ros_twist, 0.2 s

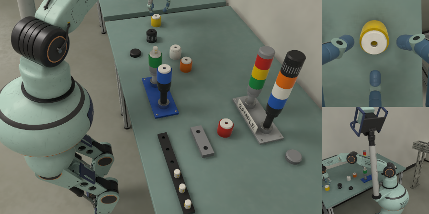R 441 515 85, 0 0 -100, 70 71 0, 63, tips 0 -40 147, 34 20 146, -34 19 146. Base. Camera 132 -786 804, 17 66 -73, 97 -24 1

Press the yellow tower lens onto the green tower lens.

twist: {linear: {x: 0.001, y: -0.021, z: -0.125}, angular: {x: 0.00, y: 0.00, z: 0.00}}
gripper: {position: 0.063}
thumb: {thumb_x: 0.000, thumb_y: 0.000, thumb_z: 0.000}
index: {index_x: 0.000, index_y: 0.000, index_z: 0.000}
middle: {middle_x: 0.000, middle_y: 0.000, middle_z: 0.000}
cmd_vel: {linear: {x: 0.000, y: 0.002}, angular: {z: 0.00}}
